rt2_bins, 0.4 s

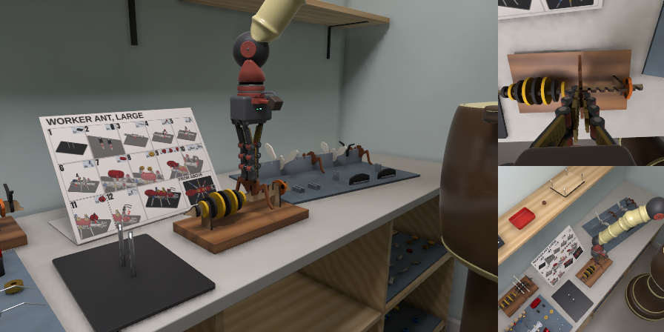R 348 531 131, 0 0 -100, 36 -93 0, 5. Base. Camera -431 849 338, 90 -36 -23, -37 -93 0

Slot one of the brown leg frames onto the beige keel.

0 128 129 121 128 128 128 255 128 128 128
